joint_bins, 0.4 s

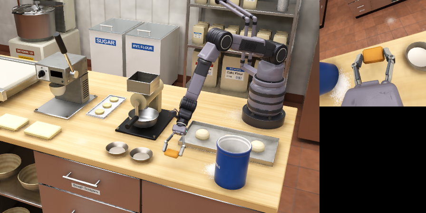R joints -12 67 90 -49 -32 -157, 581 208 981, 56 53 -64, 69 -73 -1, 55. Camera 1126 1331 1801, -36 -82 -45, -92 39 2

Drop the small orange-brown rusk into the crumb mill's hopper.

145 86 153 110 139 152 128
